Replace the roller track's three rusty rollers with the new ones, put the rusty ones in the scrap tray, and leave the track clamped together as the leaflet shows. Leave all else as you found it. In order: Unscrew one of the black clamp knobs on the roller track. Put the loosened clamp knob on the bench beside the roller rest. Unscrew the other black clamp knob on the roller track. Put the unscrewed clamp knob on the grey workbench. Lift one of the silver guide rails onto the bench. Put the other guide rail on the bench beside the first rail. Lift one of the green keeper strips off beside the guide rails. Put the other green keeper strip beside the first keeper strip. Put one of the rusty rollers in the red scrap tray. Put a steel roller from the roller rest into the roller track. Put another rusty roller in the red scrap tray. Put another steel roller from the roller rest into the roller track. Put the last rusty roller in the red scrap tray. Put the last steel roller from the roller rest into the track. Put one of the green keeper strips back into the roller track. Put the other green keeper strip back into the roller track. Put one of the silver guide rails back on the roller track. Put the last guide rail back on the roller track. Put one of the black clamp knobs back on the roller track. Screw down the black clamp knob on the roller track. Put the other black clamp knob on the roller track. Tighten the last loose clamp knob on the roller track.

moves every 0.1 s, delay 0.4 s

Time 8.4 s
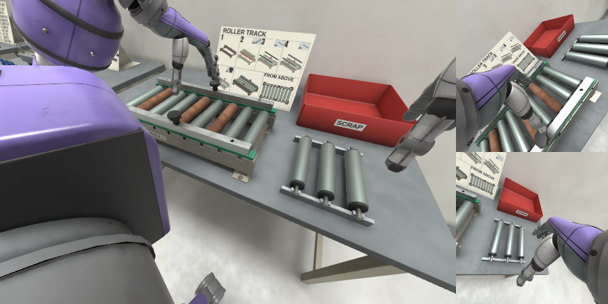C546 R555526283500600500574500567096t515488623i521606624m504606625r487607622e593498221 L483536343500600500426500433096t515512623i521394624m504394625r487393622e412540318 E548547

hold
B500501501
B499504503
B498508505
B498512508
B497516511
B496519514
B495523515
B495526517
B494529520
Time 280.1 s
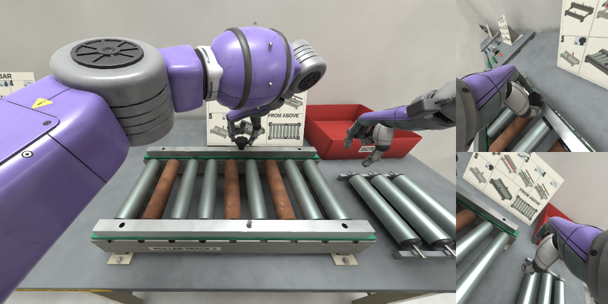C539 R580558325500600500499500600035t515512624i514581625m506544574r490540566e623526240 L509561344500600500595500468021t515478625i515429625m507455566r490458558e470513296 E500539

Li501508499
hold
hold
Lt500492499m500500499
Lt501494499i501506499m500500501
Lr500501501
Lt501493499
Lm500500501
Lr500500501
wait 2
L500500500t500496499i500504499
Lt500499500i500501500
Lt500501500i500499500
Lt500502500i500498500
Lt500502500i500498500
Lt500503500i500497500
Lt500503500m500500502r500501501
Lm500501505r500501504
Lm500500505r500501505
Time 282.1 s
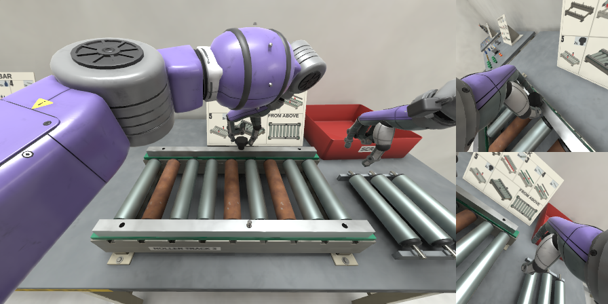C539 R580558325500600500499500600035t515512624i514581625m506544574r490540566e623526240 L509561344500600500595500468025t514481624i515426625m507456566r490458559e470513296 E500539

Lm500501505r500501505
Lt501500500m500500504
Lr500500502
hold
hold
hold
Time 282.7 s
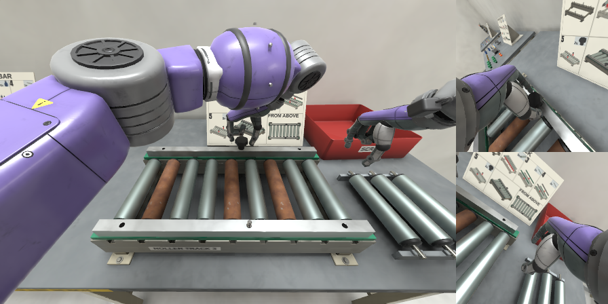C539 R580558325500600500499500600035t515512624i514581625m506544574r490540566e623526240 L509561344500600500595500468028t514483624i515424625m507456572r490460564e470513296 E500539

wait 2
L500500500500504500500
L500500500500514500500
L500500500500521500500
L499500500500524500500
L500500501500526500500
L500499501500528500500
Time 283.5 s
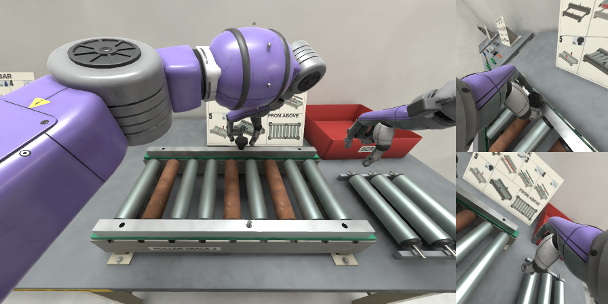C539 R580558325500600500499500600035t515512624i514581625m506544574r490540566e623526240 L509561344500600500593500463028t515483624i515424625m507456574r490460566e469513296 E500539

L500499500500530500500
L499500500500530500500
L500500500500530500500
L500500500500531499500
L500500500500530499500
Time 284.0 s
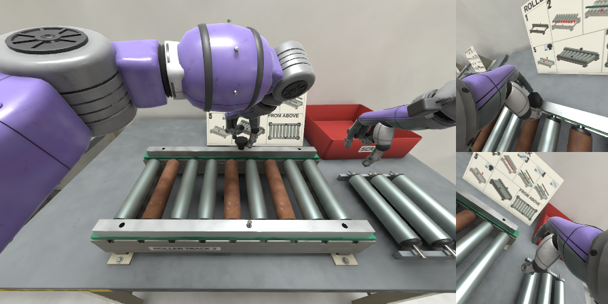C539 R580558325500600500499500600035t515512624i514581625m506544574r490540566e623526240 L509561344499600501564501423028t515483625i515424625m507456574r490460566e456511298 E500539

L499500500500529500500
L500500500500530500500
L500501500500531500500
L500501500500530500500
L500500500500530500500
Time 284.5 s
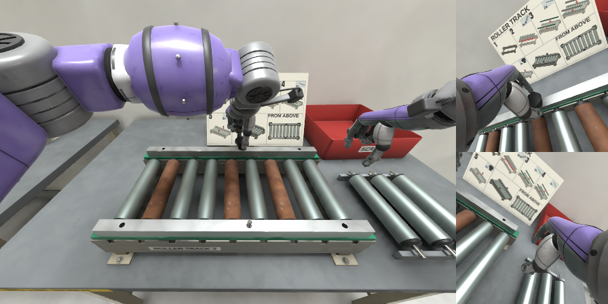C539 R580558325500600500499500600035t515512624i514581625m506544574r490540566e623526240 L509561344500600501511501401028t515483625i515424625m507456574r490460566e440512298 E500539

L500500500500531500500
L499499500500530499500
L499500500500530500500
L499500501500530500500
L500501501500530500500
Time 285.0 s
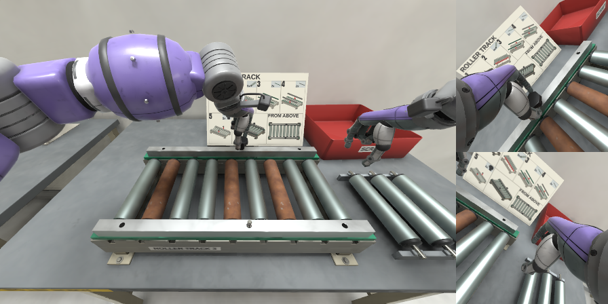C539 R580558325500600500499500600035t515512624i514581625m506544574r490540566e623526240 L509561344500600502454501411028t515483625i515424625m507456574r490460566e428517296 E500539

L500501500500530500500
L500500500500531500500
L500500500500531500500
L500501500500530501500
L500500500500529501500
